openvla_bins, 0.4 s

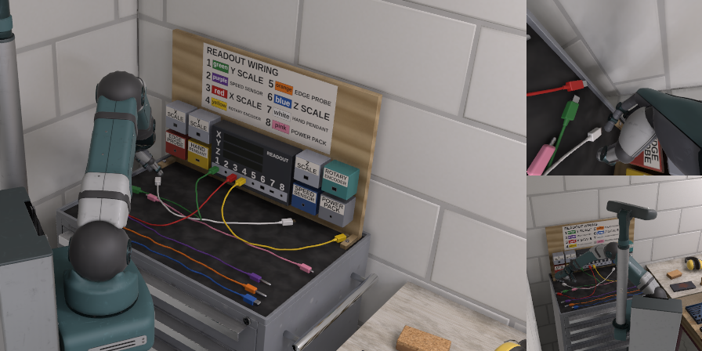R -309 -22 2219, 36 68 64, -55 -40 73, 19, tips 10 7 124, 21 43 118, 5 40 64. Base. Camera 1118, 6 -87 -48

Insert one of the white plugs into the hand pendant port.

129 137 139 136 117 93 53 128 128 128 128 128 128 128 128 128 128 128 128
